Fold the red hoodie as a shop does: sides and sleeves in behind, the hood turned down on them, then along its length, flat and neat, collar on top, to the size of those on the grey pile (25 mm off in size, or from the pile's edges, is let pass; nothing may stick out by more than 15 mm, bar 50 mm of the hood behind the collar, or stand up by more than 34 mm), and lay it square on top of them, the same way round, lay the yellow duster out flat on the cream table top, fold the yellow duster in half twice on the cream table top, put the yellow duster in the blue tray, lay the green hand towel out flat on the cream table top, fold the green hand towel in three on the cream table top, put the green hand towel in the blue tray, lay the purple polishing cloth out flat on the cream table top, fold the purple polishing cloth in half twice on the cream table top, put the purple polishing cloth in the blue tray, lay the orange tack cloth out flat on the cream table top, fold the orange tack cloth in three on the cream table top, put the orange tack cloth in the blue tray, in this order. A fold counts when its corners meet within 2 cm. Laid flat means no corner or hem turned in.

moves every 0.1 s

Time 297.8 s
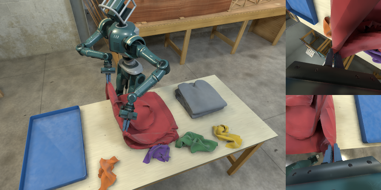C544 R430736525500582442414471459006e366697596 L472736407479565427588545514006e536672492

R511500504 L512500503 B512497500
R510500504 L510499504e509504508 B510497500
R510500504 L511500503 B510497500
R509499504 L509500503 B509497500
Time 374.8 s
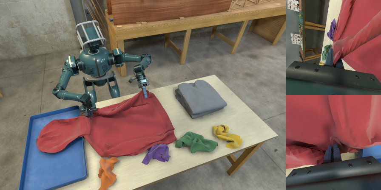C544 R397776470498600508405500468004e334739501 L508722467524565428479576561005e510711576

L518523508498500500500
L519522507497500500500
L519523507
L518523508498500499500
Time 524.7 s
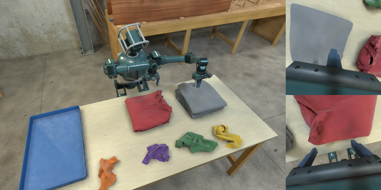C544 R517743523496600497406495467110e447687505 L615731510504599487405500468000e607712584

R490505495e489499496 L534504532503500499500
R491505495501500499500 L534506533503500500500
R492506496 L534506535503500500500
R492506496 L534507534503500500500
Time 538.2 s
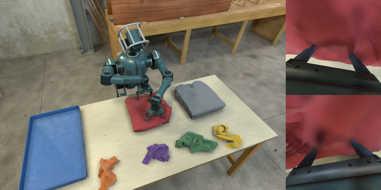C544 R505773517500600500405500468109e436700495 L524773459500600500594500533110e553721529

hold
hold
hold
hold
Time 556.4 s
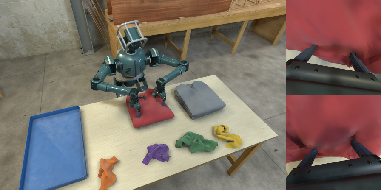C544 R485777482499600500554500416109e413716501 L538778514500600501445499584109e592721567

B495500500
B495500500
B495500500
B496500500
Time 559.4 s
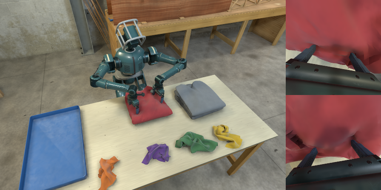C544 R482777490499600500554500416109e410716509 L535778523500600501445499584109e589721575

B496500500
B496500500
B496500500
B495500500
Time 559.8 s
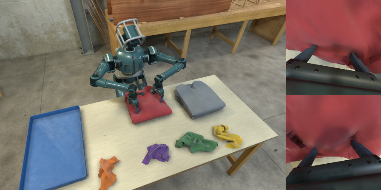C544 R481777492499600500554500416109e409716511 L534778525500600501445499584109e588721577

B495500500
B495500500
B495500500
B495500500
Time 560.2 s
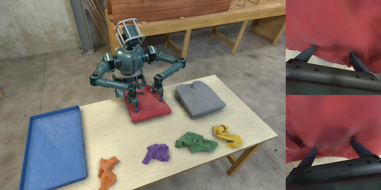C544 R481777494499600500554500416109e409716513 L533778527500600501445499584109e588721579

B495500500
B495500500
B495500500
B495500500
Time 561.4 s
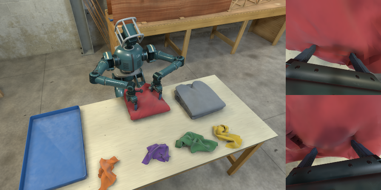C544 R479777501499600500554500416109e406716519 L531778533500600501445499584109e585721585

B496500500
B496500500
B496500500
B497500500
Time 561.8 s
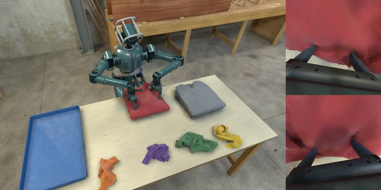C544 R478777502499600500554500416109e406716521 L531778535500600501445499584109e585721587

B497500500
hold
B498500500
B498500500
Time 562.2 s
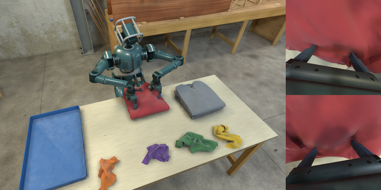C544 R478777503499600500554500416109e405716522 L530778536500600501445499584109e584721588

hold
B499500500
hold
hold
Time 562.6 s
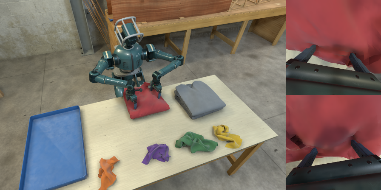C544 R478777504499600500554500416109e405716522 L530778536500600501445499584109e584721588

hold
B499500500
B498500500
B498500500
B498500500
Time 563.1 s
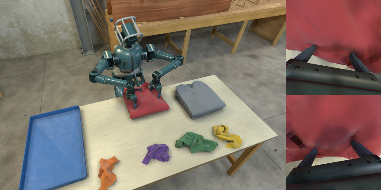C544 R477777504499600500554500416109e405716523 L530778537500600501445499584109e584721589

B497500500
B496500500
B496500500
B496500500
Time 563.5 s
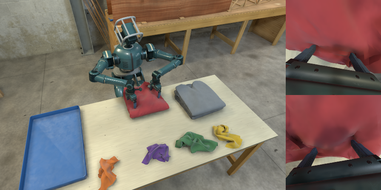C544 R477777506499600500554500416109e405716524 L530778538500600501445499584109e584721590

B496500500
B496500500
B495500500
B495500500
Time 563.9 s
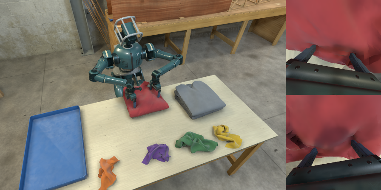C544 R476777507499600500554500416109e404716526 L529778539500600501445499584109e583721592

B495501500
B495501500
B495500500
B495499500
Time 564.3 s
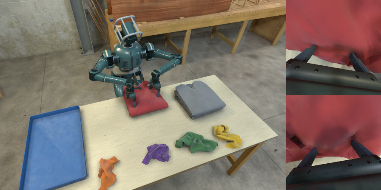C544 R476777510499600500554500416109e403716528 L528778542500600501445499584110e582721594

B495500500
B495500500
B495500500
B495500500
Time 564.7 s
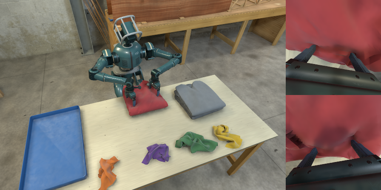C544 R475777512499600500554500416109e403716530 L528778544500600501445499584110e582721596

B496500500
B497500500
B497500500
B497500500
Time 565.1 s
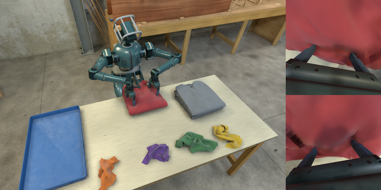C544 R474777513499600500554500416109e402716532 L527778546500600501446499584110e581721598

hold
B499500500
L500503501 B499500500
hold
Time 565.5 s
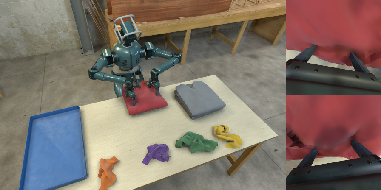C544 R474777514499600500554500416109e402716533 L527779546500600501446499584110e581721599

hold
hold
R500500500500500500500 L500500500
hold
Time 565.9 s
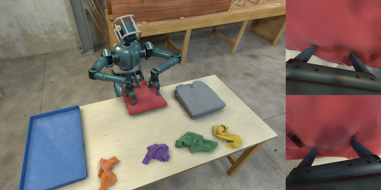C544 R474776514499600500554500416109e402716533 L527778547500600501446499584110e581720599

hold
hold
hold
hold
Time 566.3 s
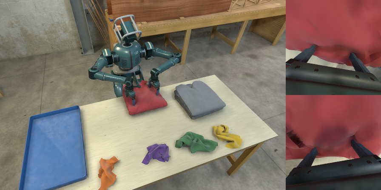C544 R474776514499600500554500416109e402716533 L527778547500600501446499584110e581720599

hold
hold
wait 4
R500499500 L500499500
R501483500 L500483499
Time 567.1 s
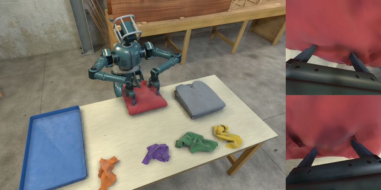C544 R474775514499600500554501416109e402715533 L527777547500600501446499584110e581720599

R501465501 L500466499
R501455501 L499457500
R499457501 L500458501499501500500
R493470500498499498500 L507469499497506499500
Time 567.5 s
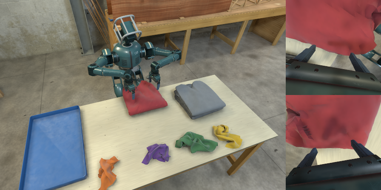C544 R474757514500600499554499416110e402708534 L527759546500600500447500585110e580713600

R486483499495498497500 L515480497495512499500
R482489497494497496500 L518486497494515498500
R482489497495497496500 L518487497493515498500
R482489498495497496500 L518487496493515498500
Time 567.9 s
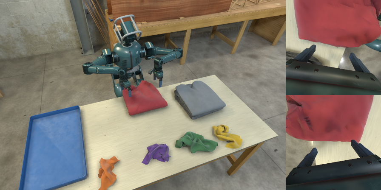C544 R466751513506599491557489419110e392706537 L535752545502599490468510594110e584712605

R483489499495497496500 L518487496493515498500
R483489499495497496500 L518487496493515498500
R483488498495497496500 L517487496493515498500
R483488498494498496500e478498511 L517487496493515498500
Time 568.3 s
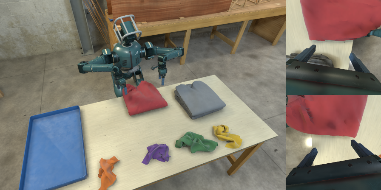C544 R458746512514598483560479423110e381707541 L543747544501598478491522597110e587712612

R483490498495498497500 L516488496494514498500
R489494499497498498500 L510493498496509499500
L503498499
hold
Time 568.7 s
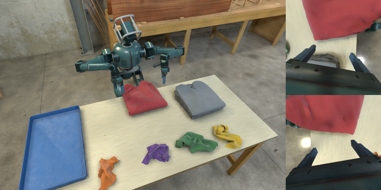C544 R455744512517596480561474425110e375707544 L546744543500596474502526596110e589712616

hold
B499500500
B494500500
B483500500
B471500500
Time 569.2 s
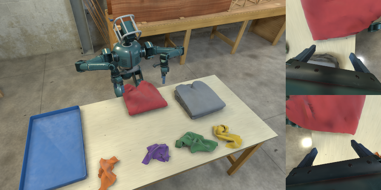C544 R454744513516597480561474425110e374707547 L546744544500597474502526597110e588712619

B460500500
B451501500
B444501500
B439500500
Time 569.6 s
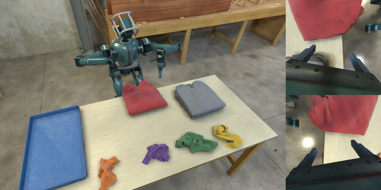C544 R447744535516597480561474425110e367707567 L539744566500597474502526597110e582712638

B437500501
B438500501
B441501500
B445501500
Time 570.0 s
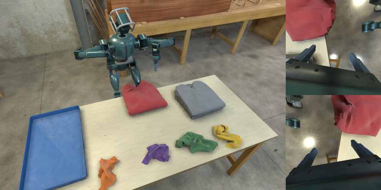C544 R438744561516597480561474425110e359707593 L530744592500596474502526596110e573712665

B452500500
B461500500
B473500500
B484500500
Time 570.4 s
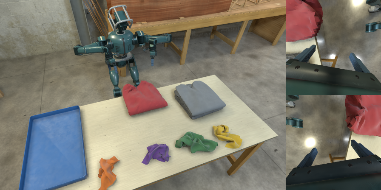C544 R432744578517596480561474425110e353707610 L524744609500596474502526596110e567712682

hold
hold
hold
hold
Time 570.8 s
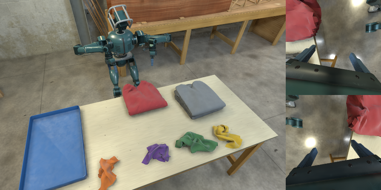C544 R432744579516597480561474425110e352707611 L524744610500597474502526596110e567712683

hold
R501506497496499496500 L501506497495501501500
R503513494492498492500 L502513493489502502500
R503515494491498491500 L502515493487502502500
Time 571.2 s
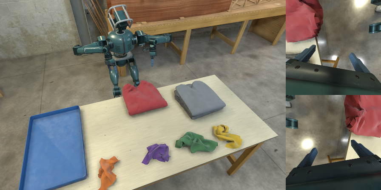C544 R433747578523594475560466428110e349709612 L524747609498594466502534594110e568715686

R503513493491498491500 L501513493488502502500
R503513493492497491500 L501513493488503502500
R503513493492497491500 L502514493487503502500
R503513493491498492500 L502514493487502502500
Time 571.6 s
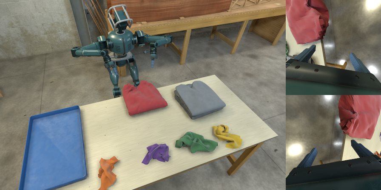C544 R434753575536586464557449436110e342716615 L525753606494586449505552585110e572721694

R503512493491498492500 L501513493488502502500
R503513493491498491500 L501513493488502502500
R503513494491498491500 L501513494488503502500
R503513495491497491500 L502513494488503502500
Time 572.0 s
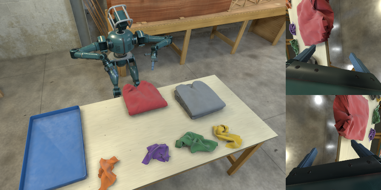C544 R435758572548575454551433445110e337722618 L525759603490574434506567574110e574727701

R503513494491497491500 L502512494487502502500
R502514494492498491500 L501513493487502502500
R502513495492498491500 L502513493488502502500
R502512494491498491500 L502512494488502502500
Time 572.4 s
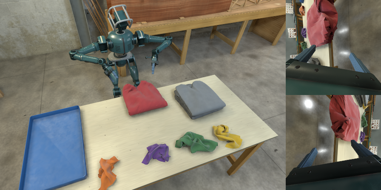C544 R437764569560561447543420457110e333727622 L526764600486560421506580560110e574732707

R501511494491498491500 L501512495488502502500
R501512494491497491500 L501512495488503502500
R502512493491497491500 L502512494488502502500
R502511494492498492500 L502511495489502502500
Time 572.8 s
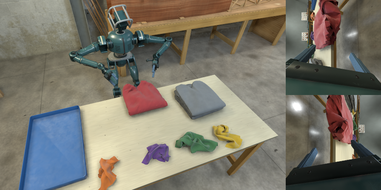C544 R437770567569544443532410470110e330734625 L527770597481544412506590544110e574737711

R502510496493498493500e499521505 L501510496489502501500
R501507497495499495500 L500506497492501501500
L500503499
R500500499499500499500 L501501499499500500500
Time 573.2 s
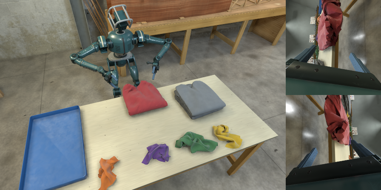C544 R438773565573535442526406477110e330740627 L527773596479534408505594533110e574742712

hold
L500500500
hold
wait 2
L500499499
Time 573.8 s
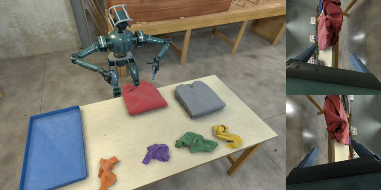C544 R438773565574534441525406478110e330740627 L527773596479533408505594533110e573742712

hold
hold
hold
R509504493 L495504489
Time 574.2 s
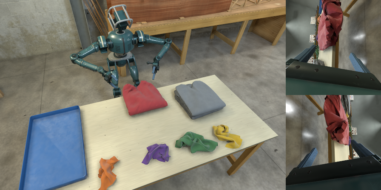C544 R438773565574534441525406478110e330740627 L527773595479533408505594533110e573742712

R519507485499500500500 L490508477499500500500e494522477
R523509483498500500500 L489510472499500499500e491529475
R522507484e520523487 L489509473499500499500e489527476
R521507484499500499500e521523490 L489507473498500499500e487525477
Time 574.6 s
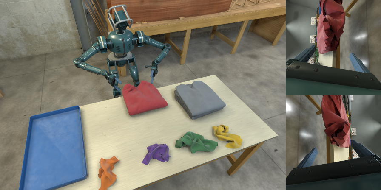C544 R448776558574532441525405480110e338748620 L522777583479532408507595531110e570752701

R521508484499500499500e522523490 L490508473e485526478
R522505484499500500500e523521490 L492506473499500500500e485523478
R522502483e524518490 L493503473e485517478
R522501482e525515491 L493501473
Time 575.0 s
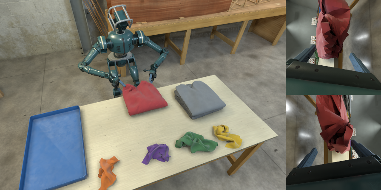C544 R458779550574532441525405480110e349757616 L519779571479531407507595530110e564762691

R521501482e526514491 L493501473
R521502482 L493500473
R519502483 L494498475
R512500490 L496498485
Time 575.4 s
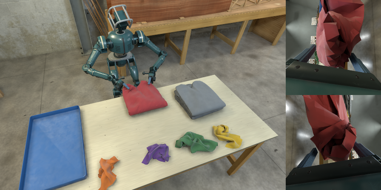C544 R467779543574531441525405481110e360761611 L516779559479531407507595530110e559762680

hold
hold
hold
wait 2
R501499499500500500494 L500500499500500500494
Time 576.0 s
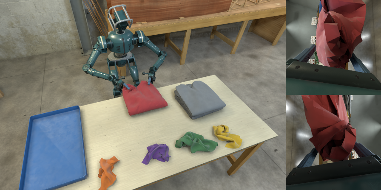C544 R468779543574532441525405480110e361761611 L516779559479531407507595530110e558762679

R501498498 L500500498
R501498499500500499494 L499499498500500500494
R501498500500500499494 L499499499500500500494
R501498500 L500498499500500500494
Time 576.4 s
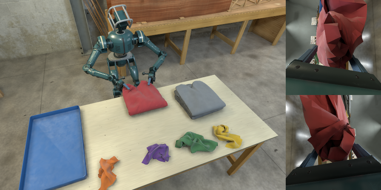C544 R468779542574531440524405480098e361761611 L516779559479531407507595530098e558762678

R501497499499500500494 L501497499500500500494
R502497497 L500497497500500500494
R502497496500500500494 L500498495500500500494
R502498497 L499499496500500500494
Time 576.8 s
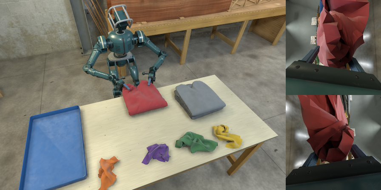C544 R469777541574531440524405481086e362760610 L516778557479531407507595530086e558761677

R501500499500500500494 L500499499500500500494
R500500500 L500500500500500500494
R500500500500500500494 L500500500500500500494
L500500500500500500494
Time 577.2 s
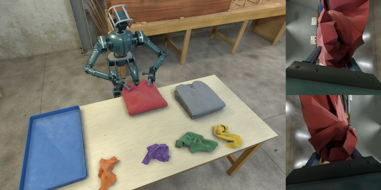C544 R469777541574531440524405481076e362760610 L516777557479531407507595530075e557761677

R500500499500500500494 L501500500500500500494
L501499500500500500494
R500499499500500500494 L501499499500500500494
L500498499499500500494
